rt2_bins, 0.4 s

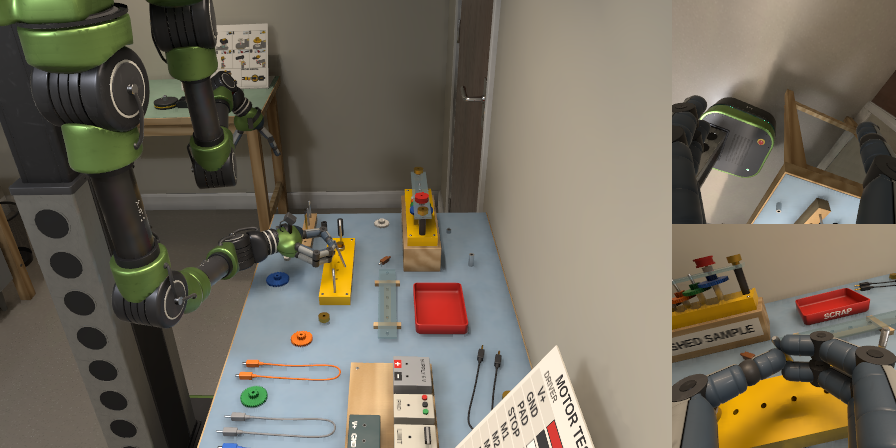R 375 153 90, 99 -8 -14, -10 -99 -11, 0, tips 0 -7 129, 12 6 131, -12 5 129. L 80 642 115, -1 -1 -100, 94 33 -1, 126, tips 0 75 145, 12 -74 147, -12 -74 147. Base. Camera 499 -1005 851, -9 85 -51, 100 7 -5

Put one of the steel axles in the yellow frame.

0 129 128 124 112 116 142 255 128 128 128 128 128 128 128 128 128 128 128 128 128 128 128 0 128 128 128 128 128 128 128 128 128 128 128 128
